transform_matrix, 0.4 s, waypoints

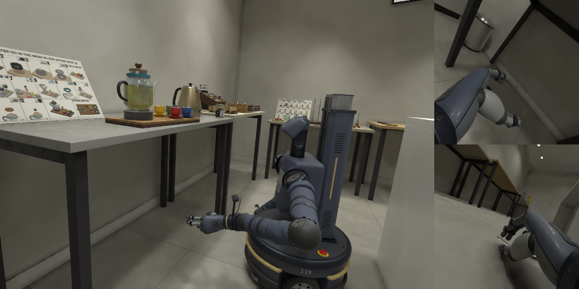R -18 -639 24, -63 -46 -62, -66 -10 74, 15, tips 15 32 124, 23 62 125, 6 62 125, -10 40 66, -21 39 59. L 499 250 398, 66 -70 -26, -72 -69 1, 88, tips 15 5 124, 24 -98 126, 7 -99 125, -10 -40 66, -21 -39 59. Base. Camera 318 1240 931, 12 -98 -19, -99 -13 7
right matrix: 0.399 -0.662 -0.635 -0.018 -0.884 -0.096 -0.457 -0.639 0.242 0.744 -0.623 0.024; gripper: 0.015; thumb: 0.015 0.032 0.124; index: 0.023 0.062 0.125; middle: 0.006 0.062 0.125; ring: -0.010 0.040 0.066; little: -0.021 0.039 0.059
left matrix: 0.184 -0.724 0.664 0.499 -0.182 -0.690 -0.701 0.250 0.966 0.008 -0.259 0.398; gripper: 0.088; thumb: 0.015 0.005 0.124; index: 0.024 -0.098 0.126; middle: 0.007 -0.099 0.125; ring: -0.010 -0.040 0.066; little: -0.021 -0.039 0.059
base: 0.000 0.000 0.000

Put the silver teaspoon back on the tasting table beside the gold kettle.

right matrix: 0.448 -0.733 -0.513 -0.020 -0.864 -0.205 -0.460 -0.641 0.232 0.649 -0.725 0.027; gripper: 0.017; thumb: 0.015 0.030 0.124; index: 0.023 0.064 0.125; middle: 0.006 0.063 0.125
left gripper: 0.089; thumb: 0.015 0.006 0.125; index: 0.024 -0.099 0.126; middle: 0.007 -0.099 0.126
